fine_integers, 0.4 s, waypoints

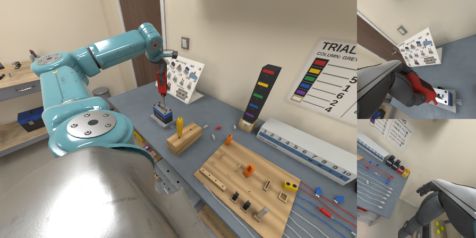R 369 -449 405, 0 0 -100, 100 0 0, 96, tips 15 -12 123, 21 106 124, 4 106 125. L 328 663 298, -1 0 -100, -53 -85 1, 36, tips 14 -21 124, 22 -71 125, 5 -72 125. Base. Head 61 40. Camera 86 74 586, 37 67 -65, 87 -49 0
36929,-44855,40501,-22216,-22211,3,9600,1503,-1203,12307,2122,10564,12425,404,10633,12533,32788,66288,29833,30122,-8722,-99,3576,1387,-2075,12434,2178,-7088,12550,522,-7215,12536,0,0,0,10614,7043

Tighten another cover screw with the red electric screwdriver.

36915,-44853,40493,-22216,-22212,3,9600,1500,-1198,12309,2123,10560,12426,403,10630,12534,33568,72475,30787,28848,-12367,-264,2111,1852,-5730,11151,2057,-4738,11758,490,-5879,12134,2,2,0,10610,7047
